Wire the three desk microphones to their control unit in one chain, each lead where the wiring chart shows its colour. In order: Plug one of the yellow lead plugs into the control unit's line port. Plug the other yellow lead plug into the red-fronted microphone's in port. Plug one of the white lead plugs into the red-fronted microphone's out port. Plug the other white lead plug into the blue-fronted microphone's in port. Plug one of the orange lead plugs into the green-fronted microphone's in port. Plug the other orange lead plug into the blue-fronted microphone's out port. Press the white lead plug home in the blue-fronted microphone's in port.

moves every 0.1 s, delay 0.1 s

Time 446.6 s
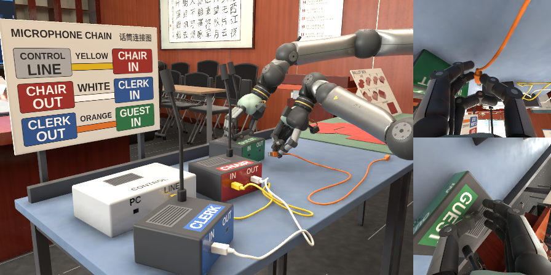C513 R519562546445582483421442480003t500490644i523510647m500510647r477510647e631489573 L553571528453586478532494406007t500504641i523477647m500479649r477519612e614545460

L498498499484509501500
L498498499484509500500
L498499499485509500500
L497500498485509501500
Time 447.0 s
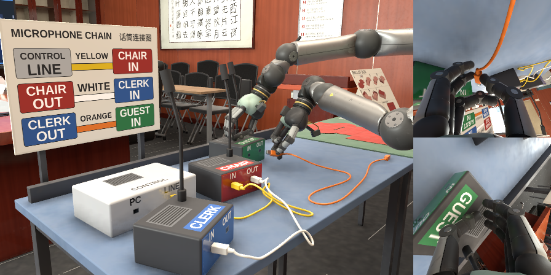C513 R519562546445582483421442480003t500490644i523510647m500510647r477510647e631489573 L552570528448578465520472406007t500504641i523477647m500479649r477519612e612540464

L497499498485509501500
L497499499484509501500
L497499499485508501500
L497500500485508501500
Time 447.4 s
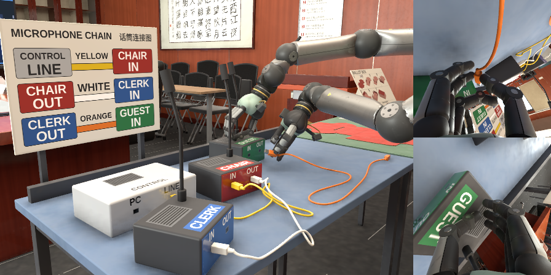C513 R519562546445582483421442480003t500490644i523510647m500510647r477510647e631489573 L551570527441568456508451413007t500504641i523477647m500479649r477519612e610536467

L497500500485509500500
Rt500486506 L497500500485509500500
L497500500485509501500
L497500500484509501500
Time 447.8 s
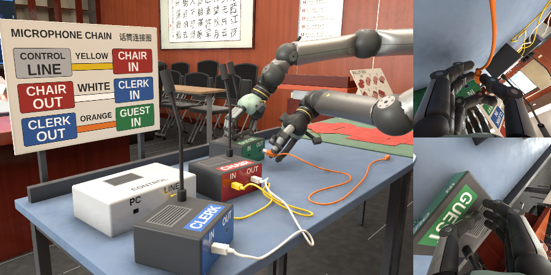C513 R519562546445582483421442480003t500490644i523510647m500510647r477510647e631489573 L549570527434556449498432427007t500504641i523477647m500479649r477519612e610533470

L496500500485509501500
L496500500485509501500
L496500499484509500500
L497501500484509500500
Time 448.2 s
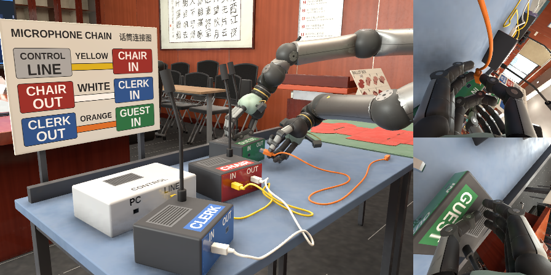C513 R519562546445582483421442480002t500490645i523510647m500510647r477510647e631489573 L547570528426542447491416446007t500504641i523477647m500479649r477519612e609530473

Rt500485504 L497501500485508501500
L497500500485509501500
L496500499485509501500
L497501499487508500500
